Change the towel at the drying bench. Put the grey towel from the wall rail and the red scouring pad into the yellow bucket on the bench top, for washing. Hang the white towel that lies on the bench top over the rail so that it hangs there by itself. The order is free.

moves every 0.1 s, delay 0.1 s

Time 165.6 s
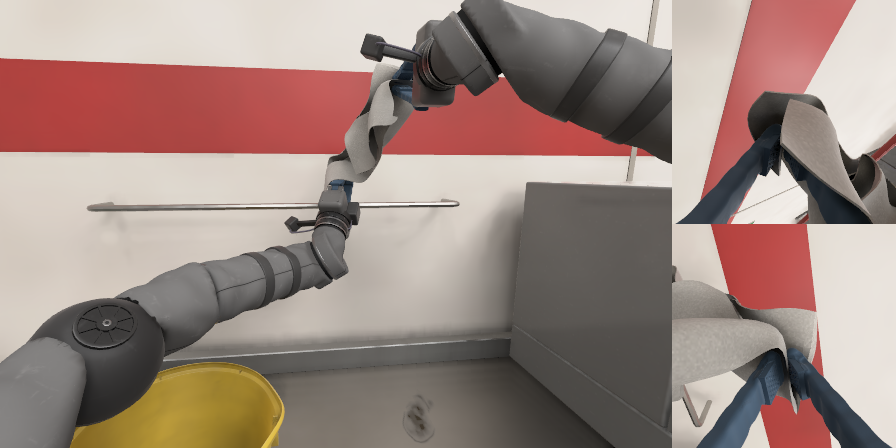C510 R533463401489489599501401490002e602512299 L512500433521439576484421441002e453541313 E493509

L500499500
hold
hold
hold
hold
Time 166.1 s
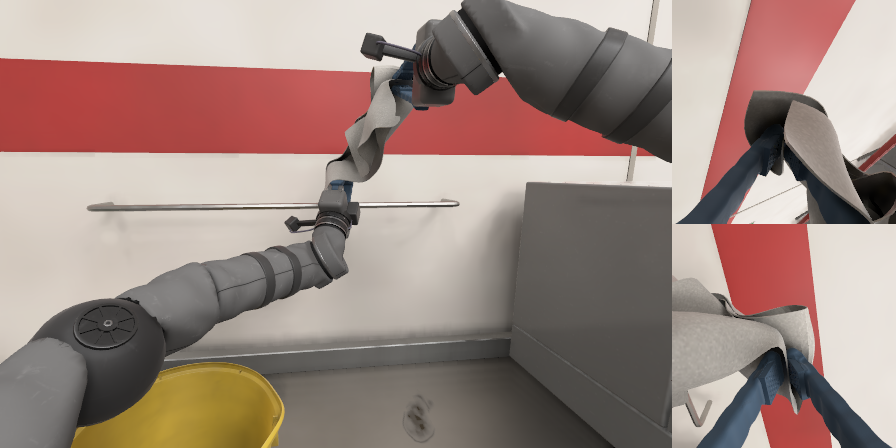C510 R533463401489490599501401490002e602512299 L512500433521439576484421441002e453541313 E493509

hold
hold
hold
hold
hold
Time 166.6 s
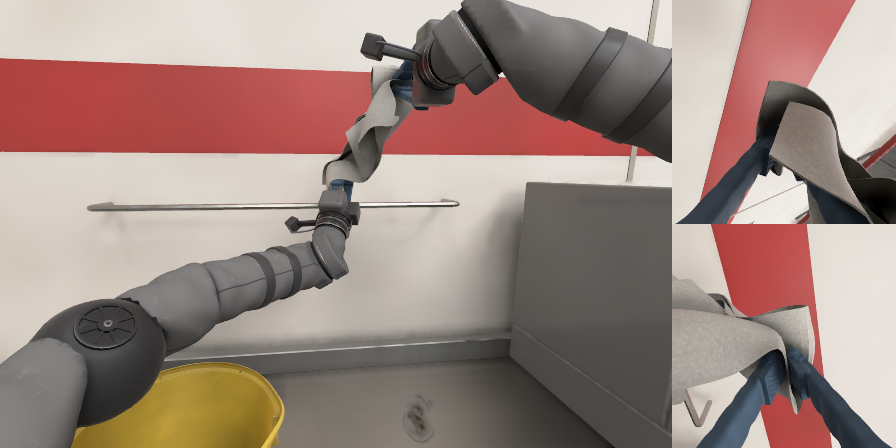C510 R533463401489490599501401490002e602512299 L512500433521439576484421441002e453542313 E493509

hold
hold
hold
hold
hold
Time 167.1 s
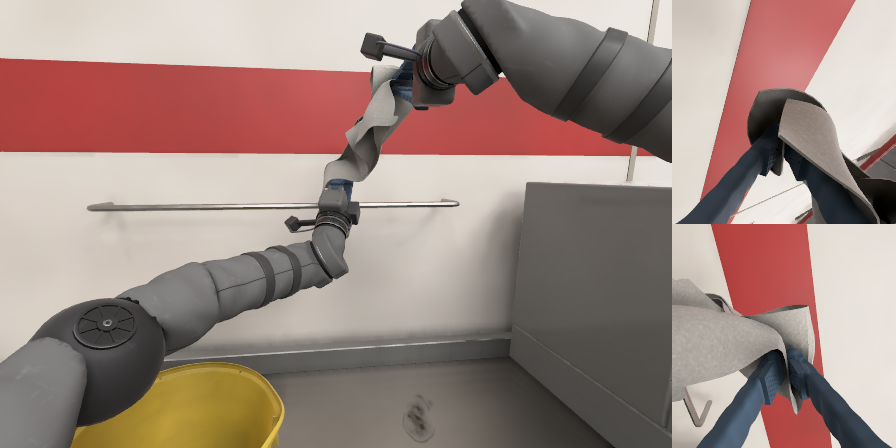C510 R533463401489489599501401490002e602512299 L512500433521439576484421441002e453541313 E493509

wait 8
R499500501
R496497504501500500500
R491493509501499500500e489496503
R483486516503498500500 L501500501
R477481522504497500500
R473478527505497500500 L502500501
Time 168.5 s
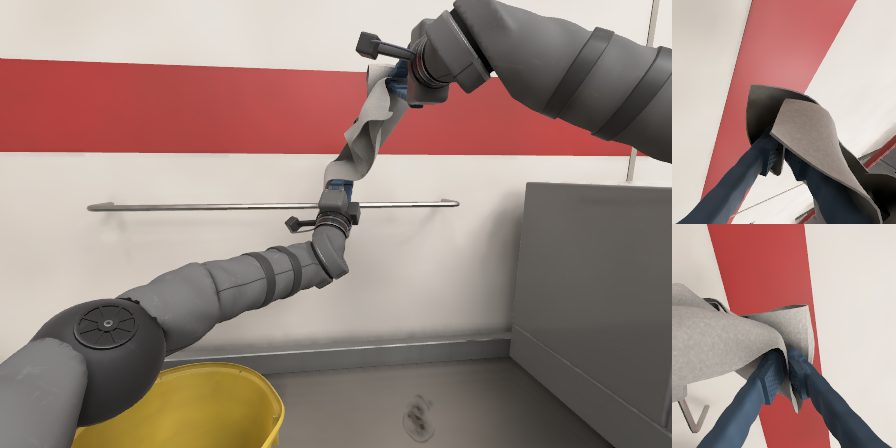C510 R531461404488488599502401488002e599511300 L512500433521439576484421441002e453542313 E493509

R471476529505497501500 L502500500499500500500
R470475529505496501500
R470475529505496501500 L502499499499501500500
R470475529506496501500 L502500500
R470476529506496501500 L503499501499501501500
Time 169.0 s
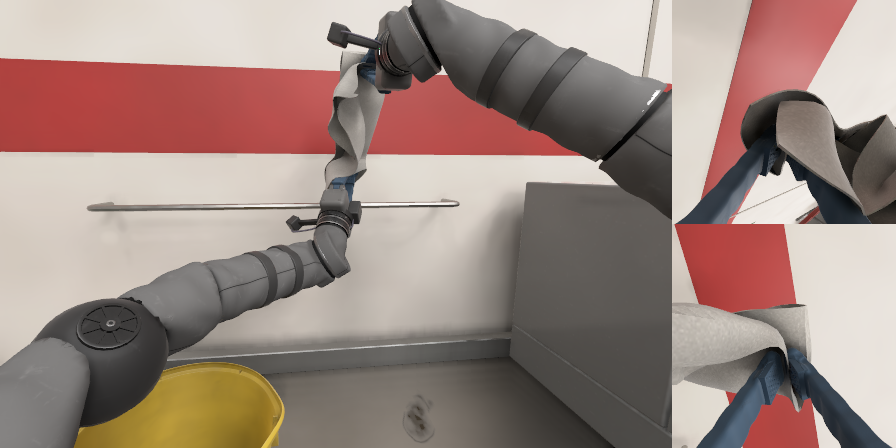C510 R519451416483483597503401483002e581510307 L513500433521439577484421442002e454541312 E493509

R472480528506497501500 L508499504495502502500
R477487527505498501500 L512499507491503503500
R485499525504499500500 L512501509488503503500
R493511524503499500500 L507503511488502503500
R498520523 L503504509492501503500
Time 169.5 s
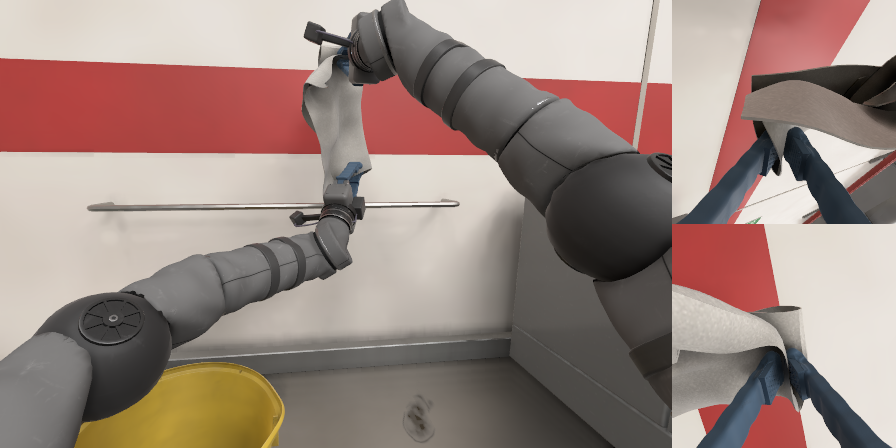C510 R508444427479477595505403477002e557512311 L516499435525446580484416449002e455539312 E493509

R500525523502500501500 L501502506495501502500
R499526523502500501500 L500502503
R499526523502500501500
R500525522 L499501501499500500500
R500524520 L500501501
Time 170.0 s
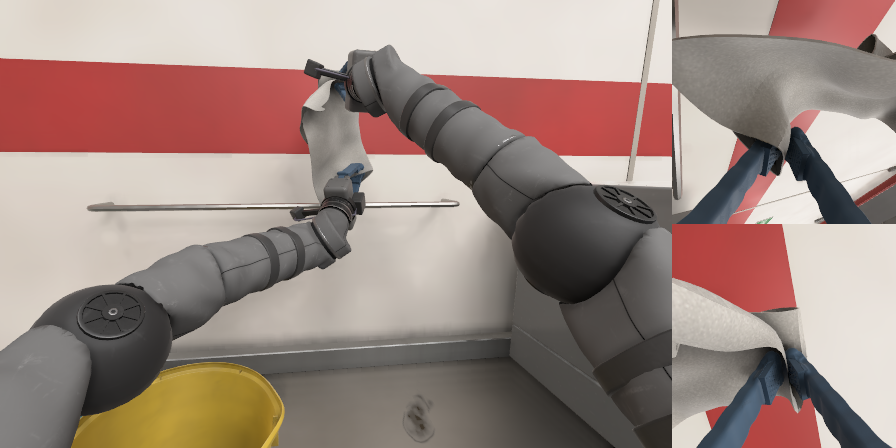C510 R507453437479474594505403474002e554518315 L517500437527453584485412456002e456538311 E493509

R500519516501500500500 L500500501499500500500
R500514512 L500500501
hold
hold
hold
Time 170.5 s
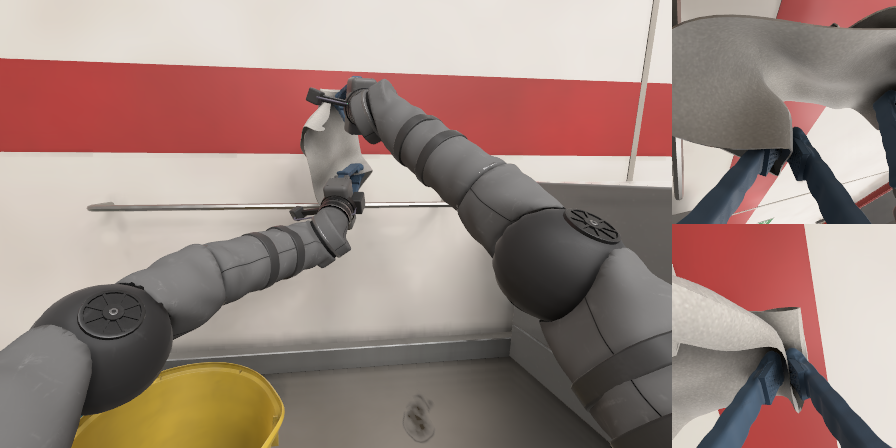C510 R507461444479473594505404473002e552523318 L516500437527454585485411457002e456537311 E493509

R500500500
hold
hold
hold
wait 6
R500504503 L500502501499500501500
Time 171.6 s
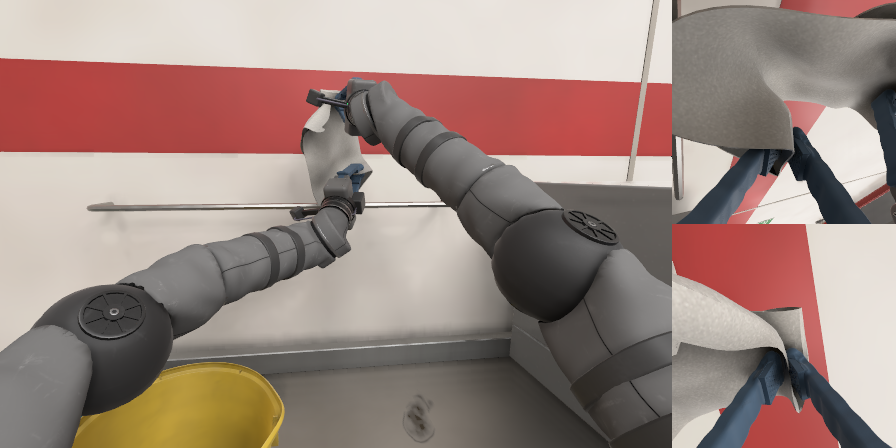C510 R507461444479473594505404473002e552523318 L517500437527454585485411457002e456537311 E493509

R501510506 L500503503498500501500
R501521513498500500500 L499506506497500501500
R502529518497500500500 L499509509495500502500
R502534521496500500500 L499516514493500503500
R502536521496500499500 L498523518490500504500
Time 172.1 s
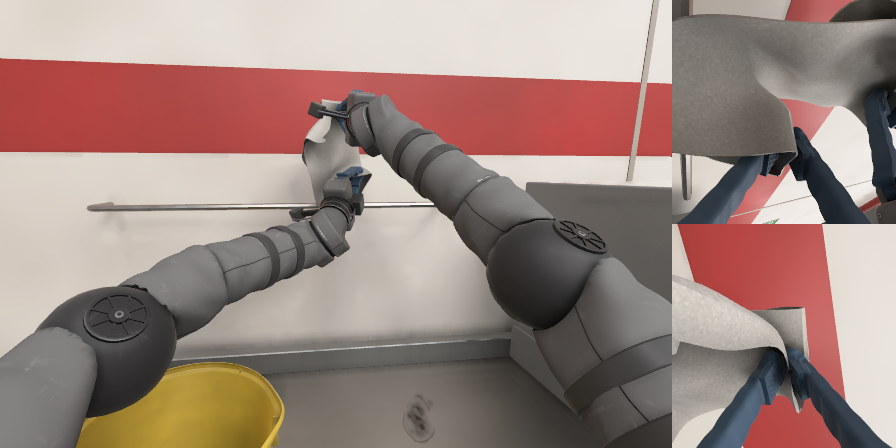C510 R508468448479475594505403476002e552525320 L516503439528458586487409460002e457538311 E493509

R501537519496500499500 L498530518490500503500
R501538517496500499500 L498533516491500503500
R500538515495500499500 L499536513493500502500
R500538515495500499500 L499536511494500502500
R499537514495500499500 L499536509494500502500
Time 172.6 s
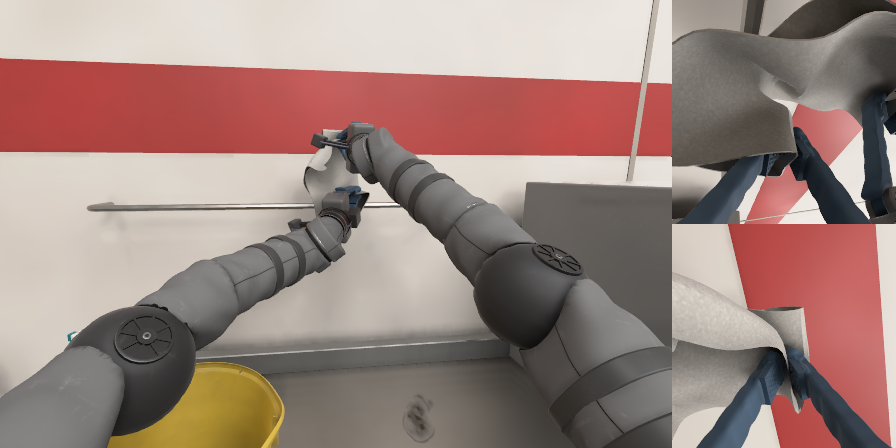C510 R508484455478481596504402482002e550532323 L516515446530470591491405471002e460543312 E493509

R499536513495500499500 L498535508494500502500
R499533511495500499500 L499534507494500502500
R499531510496500499500 L499532506494500502500
R499524508497500499500 L499525505495500502500
R499518506 L499517503
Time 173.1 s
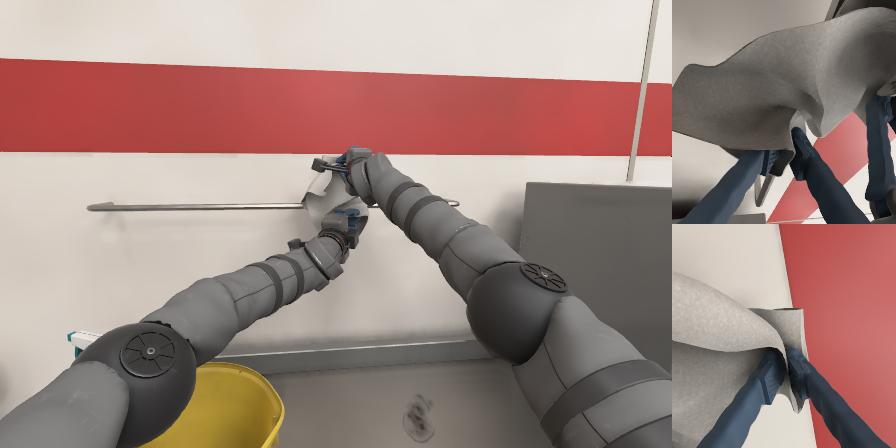C510 R508498461478488597503401488002e550537325 L515530449531478593494402479002e460548313 E493509

R500510503
R500504501499500500500 L500504501499500500500
hold
hold
R500500500
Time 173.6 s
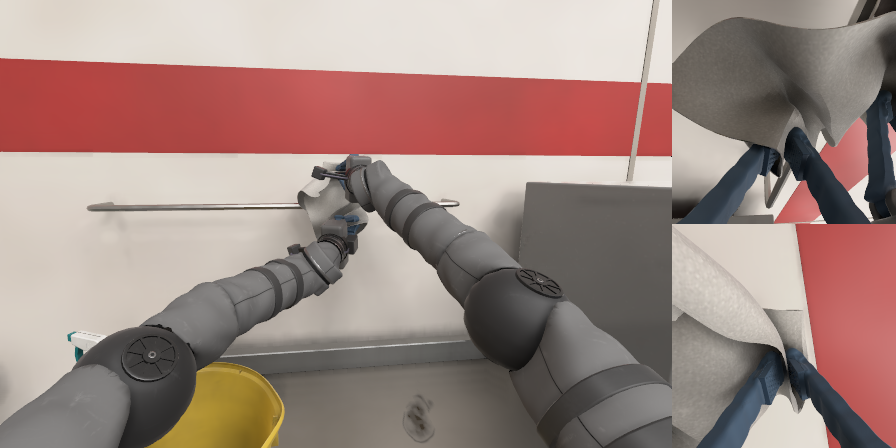C510 R508502462478489597502401490002e549539325 L515533450531481593494402482002e459549314 E493509

hold
hold
hold
hold
hold
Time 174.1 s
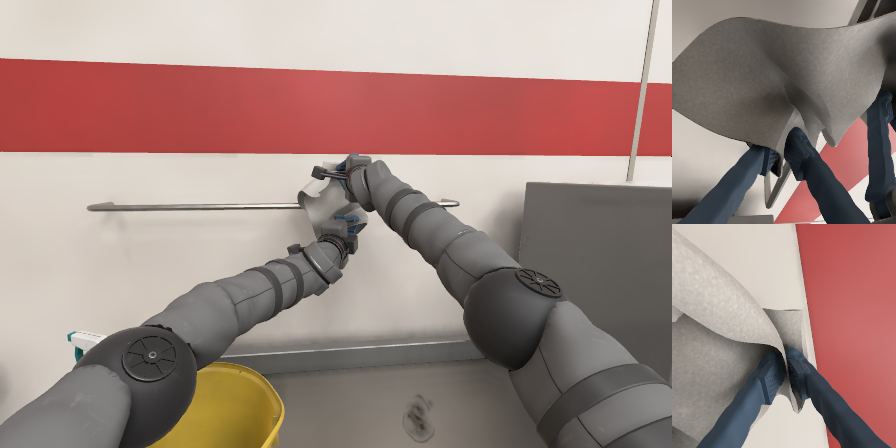C510 R508502462478489597502401490002e549539325 L515533450531481593494402482002e459549314 E493509

hold
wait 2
R502496499
R503491498501501500500
R507483496502501500500
R509477494503501501500
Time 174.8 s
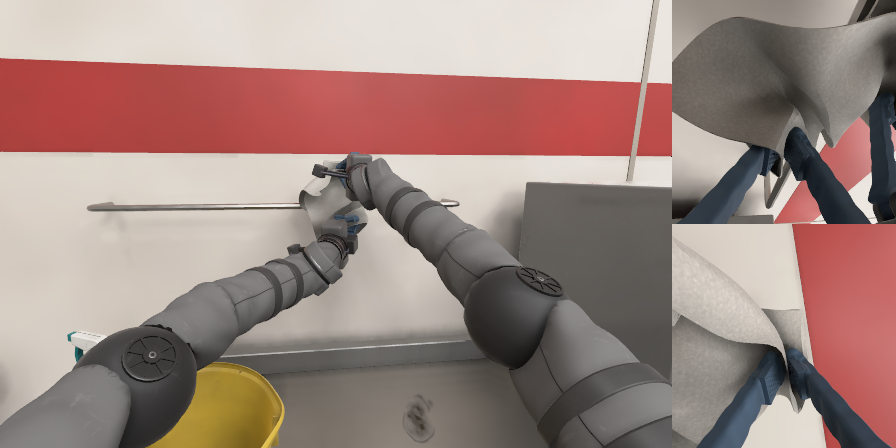C510 R508500461478489597502401489002e549538325 L515533450531481593494402482002e459549314 E493509

R511473493503501501500
R511471492504501501500
R510471492504501500500
R510471492504501500500
R511472492504501501500
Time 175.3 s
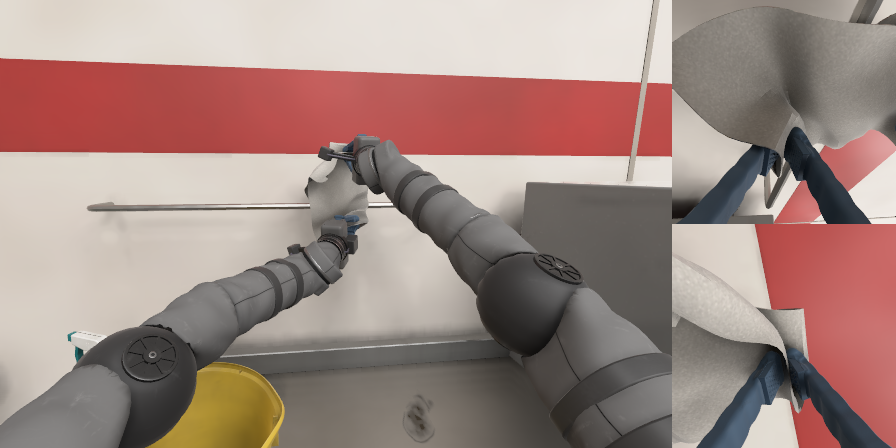C510 R513489458480484597503401484002e552535324 L515533450531481593494402482002e459549314 E493509

R511472492504501501500
R510473491504501501500
R509475492504501501500
R507480494
R505485496
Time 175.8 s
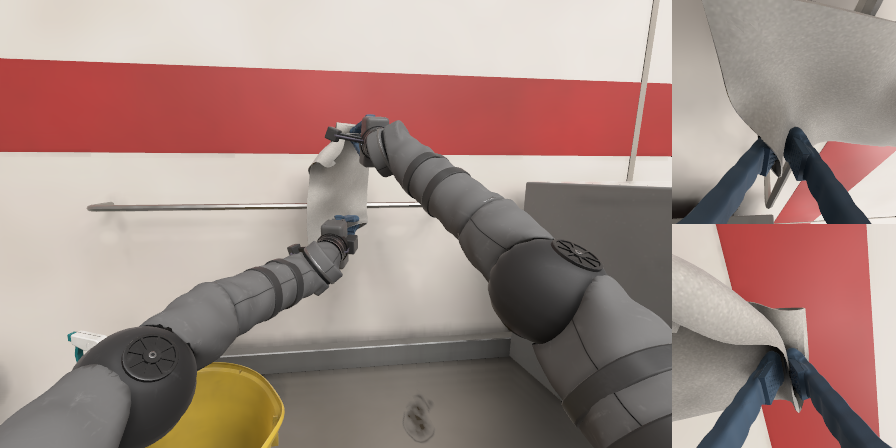C510 R517478455482479596504402479002e554530322 L515533450531481593494402482002e459549314 E493509

R503492497
R501496499501500500500
hold
hold
hold
